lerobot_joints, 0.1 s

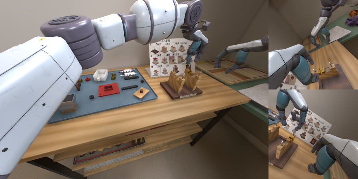R joints 111 88 -58 100 89 -63 7, 705 -591 166, 10 4 -99, 99 10 10, 47, tips 21 25 153, 30 91 154, 6 92 154. L joints 138 -7 -85 64 98 -57 1, 756 -416 200, 3 -8 -100, -33 94 -8, 25, tips 22 -27 153, 22 -89 155, 9 -55 93. Torso joints 277. Camera 264 -11 398, 78 -8 -62, -11 -99 0
{"right_j1.pos": 110.7, "right_j2.pos": 88.0, "right_j3.pos": -58.1, "right_j4.pos": 100.2, "right_j5.pos": 89.3, "right_j6.pos": -63.5, "right_j7.pos": 7.2, "right_grip.pos": 39, "right_thumb_x.pos": 21.3, "right_thumb_y.pos": 24.5, "right_thumb_z.pos": 153.0, "right_index_x.pos": 29.8, "right_index_y.pos": 91.3, "right_index_z.pos": 154.4, "right_middle_x.pos": 5.8, "right_middle_y.pos": 91.6, "right_middle_z.pos": 154.2, "left_j1.pos": 137.8, "left_j2.pos": -6.7, "left_j3.pos": -84.8, "left_j4.pos": 63.8, "left_j5.pos": 97.9, "left_j6.pos": -56.8, "left_j7.pos": 1.2, "left_grip.pos": 21, "left_thumb_x.pos": 21.5, "left_thumb_y.pos": -26.8, "left_thumb_z.pos": 152.7, "left_index_x.pos": 22.3, "left_index_y.pos": -88.8, "left_index_z.pos": 154.7, "left_middle_x.pos": 8.7, "left_middle_y.pos": -54.8, "left_middle_z.pos": 93.3, "t1.pos": 277.4}

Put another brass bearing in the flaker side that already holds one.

{"right_j1.pos": 110.9, "right_j2.pos": 88.0, "right_j3.pos": -58.0, "right_j4.pos": 100.1, "right_j5.pos": 89.3, "right_j6.pos": -63.7, "right_j7.pos": 7.2, "right_grip.pos": 39, "right_thumb_x.pos": 21.4, "right_thumb_y.pos": 23.8, "right_thumb_z.pos": 153.0, "right_index_x.pos": 29.8, "right_index_y.pos": 91.4, "right_index_z.pos": 154.3, "right_middle_x.pos": 5.8, "right_middle_y.pos": 90.9, "right_middle_z.pos": 154.2, "left_j1.pos": 141.2, "left_j2.pos": -1.8, "left_j3.pos": -88.1, "left_j4.pos": 70.1, "left_j5.pos": 96.6, "left_j6.pos": -56.7, "left_j7.pos": 11.2, "left_grip.pos": 21, "left_thumb_x.pos": 21.7, "left_thumb_y.pos": -26.8, "left_thumb_z.pos": 152.7, "left_index_x.pos": 22.3, "left_index_y.pos": -89.5, "left_index_z.pos": 154.7, "left_middle_x.pos": 8.7, "left_middle_y.pos": -54.7, "left_middle_z.pos": 94.0, "t1.pos": 275.9}
